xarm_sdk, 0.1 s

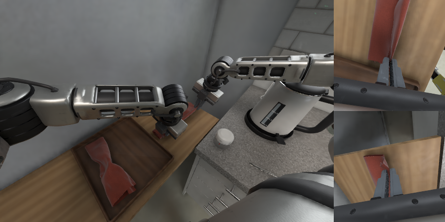R 456 -325 50, 19 14 -97, -89 -39 -23, 6. L 377 -135 51, 26 -2 -96, -89 -39 -23, 5. Base. Head -22 45. Camera 115 -30 444, 66 -27 -71, -37 -93 0
right.set_servo_cartesian([456.4, -325.4, 50.1, -166.5, 3.1, -65.8])
right.set_gripper_position(43)
left.set_servo_cartesian([376.6, -134.8, 50.9, -166.3, -6.9, -68.2])
left.set_gripper_position(38)
base.move(0.0, 0.0, 0.0)
head.move(-22.0, 45.0)

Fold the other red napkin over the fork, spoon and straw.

right.set_servo_cartesian([449.9, -327.8, 46.3, -165.9, 3.1, -65.7])
right.set_gripper_position(33)
left.set_servo_cartesian([368.9, -137.4, 46.9, -165.7, -6.8, -68.3])
left.set_gripper_position(34)
base.move(0.1, 0.0, 0.0)
